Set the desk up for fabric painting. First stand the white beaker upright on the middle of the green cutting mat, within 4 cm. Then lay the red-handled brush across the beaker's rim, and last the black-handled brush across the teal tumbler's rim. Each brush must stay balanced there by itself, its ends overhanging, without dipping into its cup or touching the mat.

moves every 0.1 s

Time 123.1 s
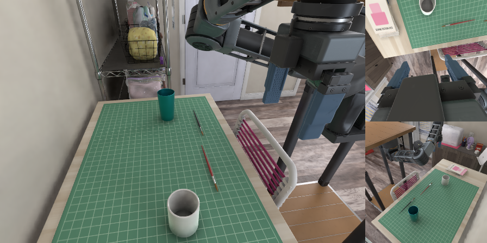C535 R543543316500600500486500599094e517521394

R501498501
R498502501500502500500e500498505
R493509502500505500500e501493513
R486517502500509500500e503487520
R480524501500513500500e503489521
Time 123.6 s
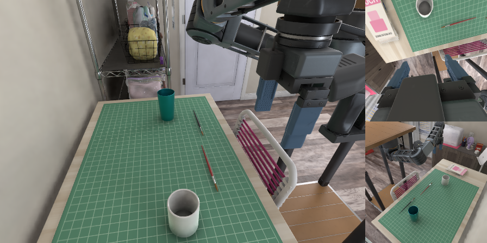C535 R538549316500600501496499600094e518517399

R476528501500516500500e499501517
R474530502499517500500
R473532502499517501500
R473531503500517501500
R473531503500517500500
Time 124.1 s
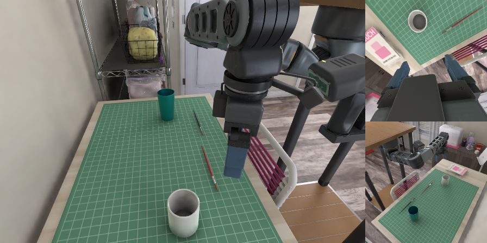C535 R523567318500600501528499596094e517522406

R473530502500517500500
R474531502500517501500
R474531502500517501500
R474531502499517500500
R474531502499517500500
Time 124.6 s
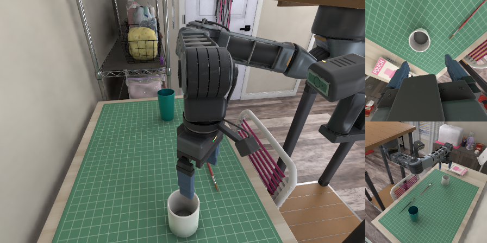C535 R508585319501600500558499582094e515532409

R477531501500516501500
R481530500500515501500
R489524500500511501500
R495517501
R499509501
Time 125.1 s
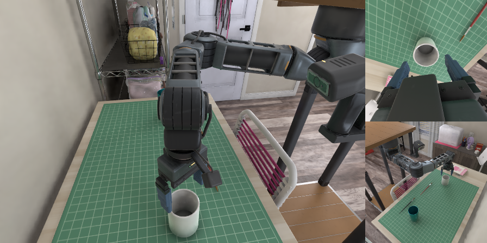C535 R500599320500600501573500569094e513539409

hold
R501498501
hold
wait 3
R502497501
hold
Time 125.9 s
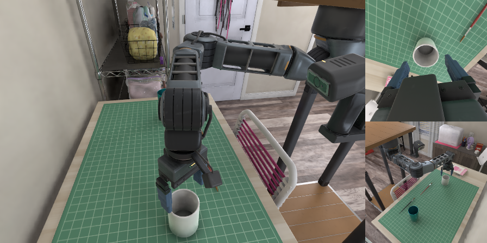C535 R500599320500600501572500569094e513540409

R501497500
hold
hold
R501505501
R501513501
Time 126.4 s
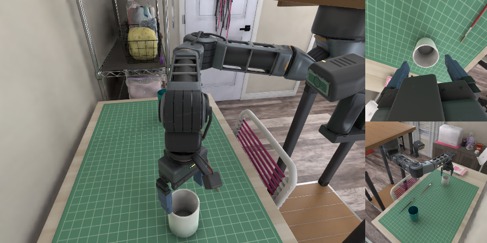C535 R500601320500600501572500569094e513540409

R501521500
R501526500
R501526500
R501522500
R501516500
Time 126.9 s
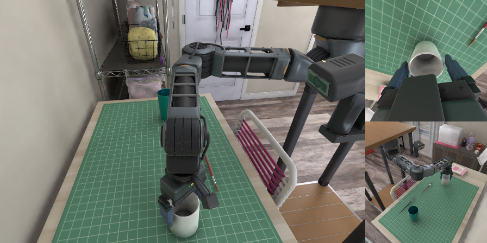C535 R500615320500600501572500569094e513548408

R501509500
R501504500
hold
hold
R501498501500500500474
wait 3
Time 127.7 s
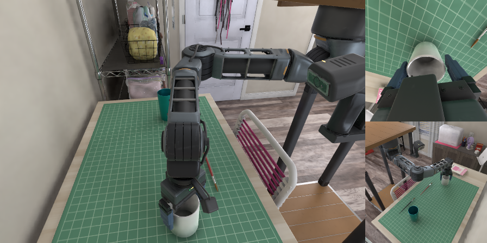C535 R500617320500600501572500569094e513549408

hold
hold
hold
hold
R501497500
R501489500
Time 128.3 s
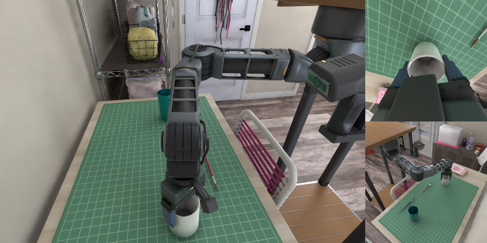C535 R500617320500600501572500569081e513549408

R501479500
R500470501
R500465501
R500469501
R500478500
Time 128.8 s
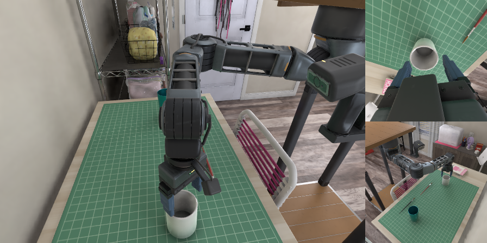C535 R500603320499600501572500569083e513541409

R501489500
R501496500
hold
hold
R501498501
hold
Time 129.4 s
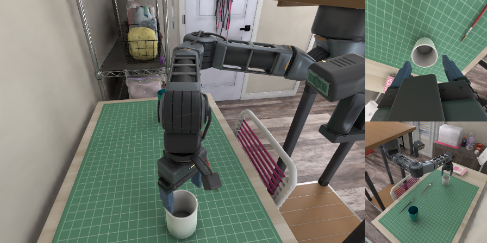C535 R500600320500600501572500569078e513540409

hold
R501499500500500500525
hold
hold
hold
hold
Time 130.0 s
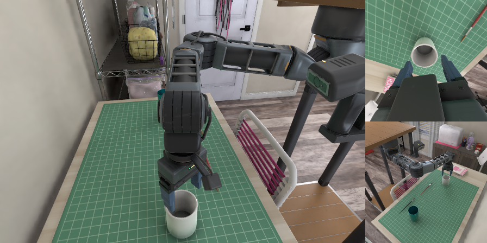C535 R500600320500600501572500569080e513540408

hold
hold
hold
R500499501
R499504501
R499511500
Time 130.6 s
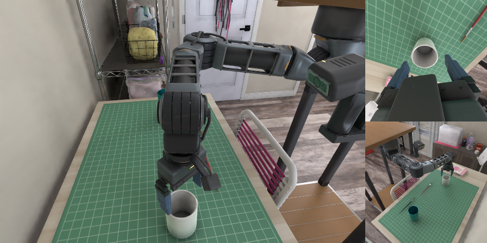C535 R500601320500600501572500569094e513540409

R499518499
R500524499
R500525500
R501522500
R501516501
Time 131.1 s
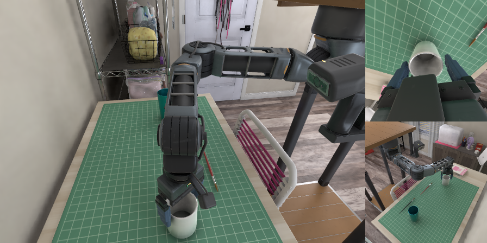C535 R499614319500600501572499569094e513547408

R501509501
R501503501
hold
hold
R501498501500501500475
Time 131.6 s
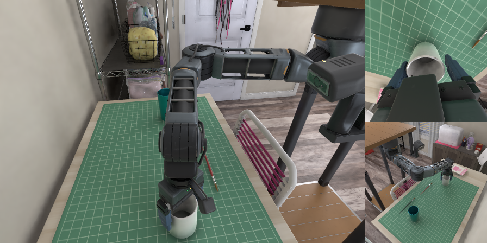C535 R499617320500600501573500569094e513549408

hold
hold
R501499500
hold
hold
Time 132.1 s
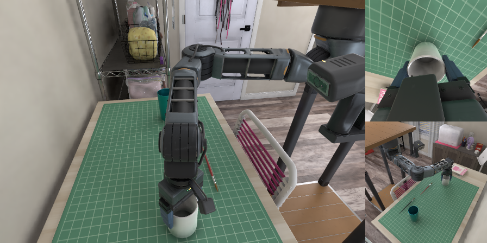C535 R499617319500600501573500568081e513549408

hold
hold
R501494501
R501485502
R501474501e501491504
R501464500
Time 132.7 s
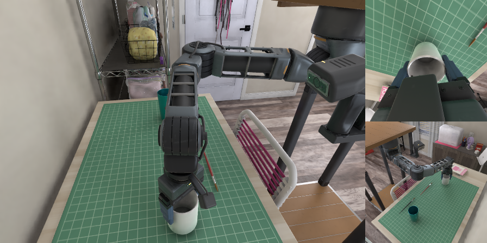C535 R499612320500600501573500568080e513547408

R501463500
R501470500
R501483501
hold
hold
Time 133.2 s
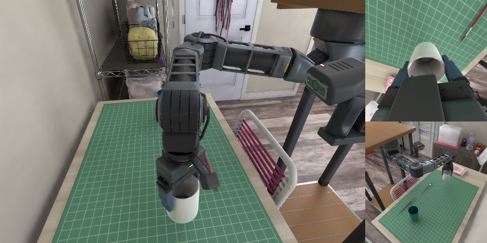C535 R499600320500600501573500568080e514540409

hold
R501497500
R500497502
R498498509499502500500
R494499518499504500500
R490500530500507500500
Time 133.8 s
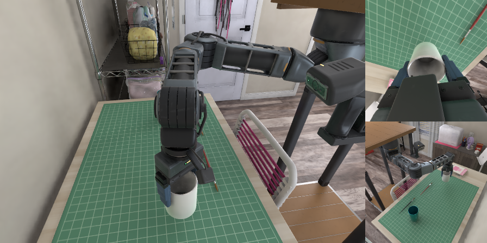C535 R498600324500600500575500566080e514540413

R487501540500510500500
R484501546500512500500
R483502548501512500500
R483502549501512500500
R482502551500512500500
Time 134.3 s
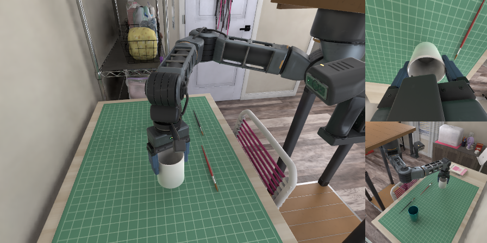C535 R490602349500600501588500548080e519541434

R484501550500512500500
R484501550500512500500
R484503548500512500500
R483507548500513500500
R484513542501512500500
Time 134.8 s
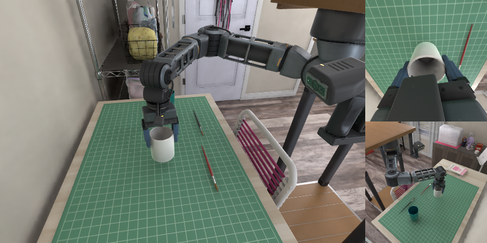C535 R482606376500600500596500526080e529542453

R487518536501510500500
R493519523500507500500
R498517511500504501500
R500512503500502501500
R501507501
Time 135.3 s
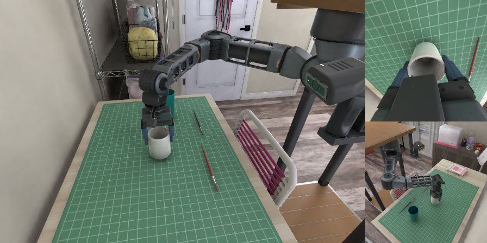C535 R478616388500600500599500515080e532548459

hold
R501499500
hold
hold
R501499500500500500514
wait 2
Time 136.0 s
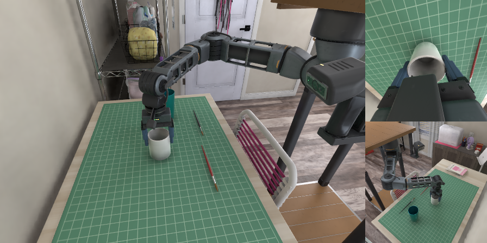C535 R478617388500600500599500514080e532548459

hold
hold
hold
R501498499
hold
hold
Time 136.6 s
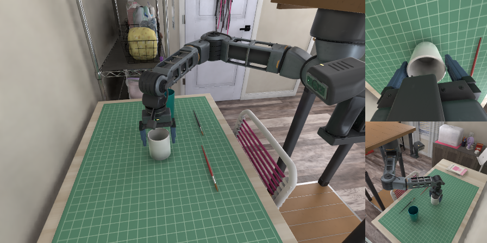C535 R478617388500600500599500514094e532548459

hold
R501490500
R501480500e501494501
R502467500
R506460498500500500490
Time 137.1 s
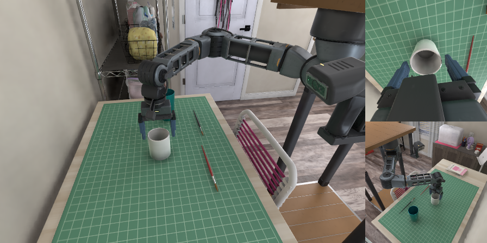C535 R479607388500600500599500514094e533545460

R520466492
R534478487500500500476
R542493485
R545504485500500500463
R547511484
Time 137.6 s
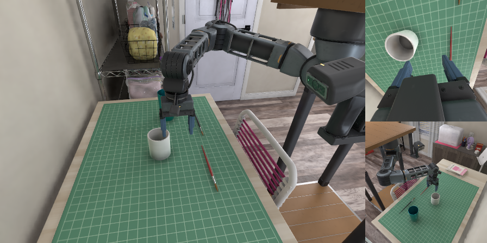C535 R498602380499600500599501514075e535538462

R548516484500500499464
R546519485
R543521486500500500470
R538523488
R532525490
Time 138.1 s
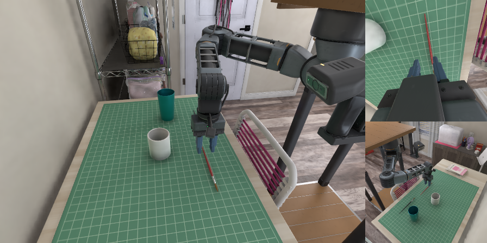C535 R521614371499600501599500514032e533543460

R519521494
R508514498
R502507499
R501501500
hold
R501498500
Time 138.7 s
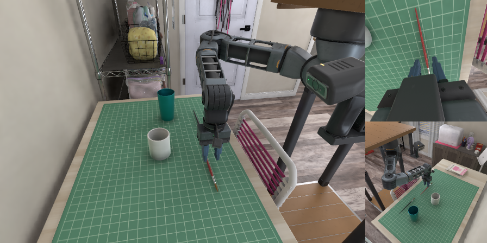C535 R524620370500600500599500514032e531547458

R501500500
R500506499
R500513498500500500494
R500518497
R500520498500500500492
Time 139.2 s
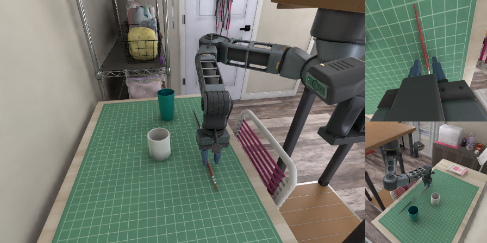C535 R523626369500600500599500514032e530551457

R501516499
R501509500
R501503501
hold
hold
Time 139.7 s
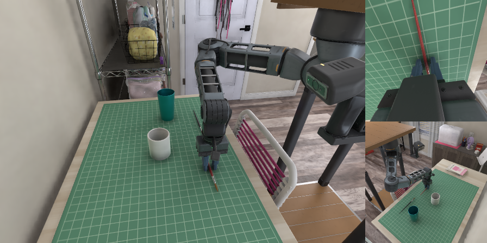C535 R523631369500600500599500515024e530554457

R501498500500500500476
hold
hold
hold
R500497500
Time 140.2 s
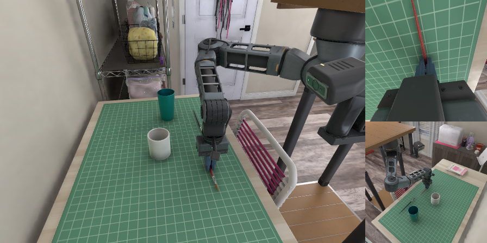C535 R523631369500600500599500515008e530554457

R500491499e500498501
R500482499e500494501
R500473500
R500467500
R501472500
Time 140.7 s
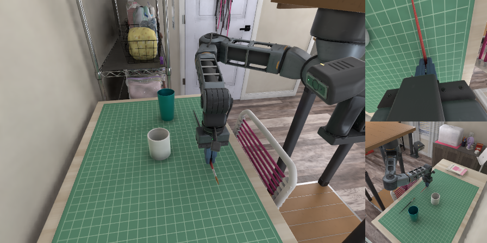C535 R523620369500600500599500514008e531548457

R502480500
R502490500
hold
hold
hold
hold
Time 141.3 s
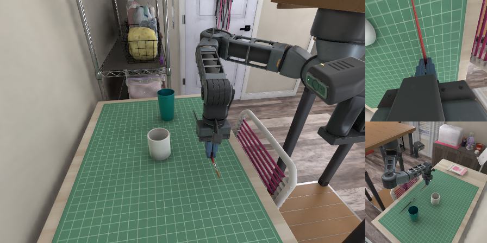C535 R523616369500600500599500514008e531545458

R492494503
R482490507
R472485511
R463481514
R459479516
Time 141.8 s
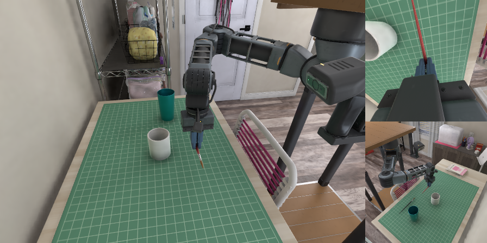C535 R509609375501600500599499515008e533542460

R458479517
R455481518
R454483518
R454489518
R456497516
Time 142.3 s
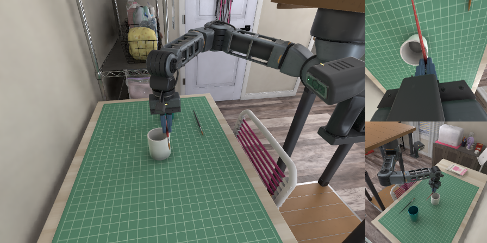C535 R484601386501600500599499514008e534539461

R470509511
R486516505
R497514501
R501508500
R502503500
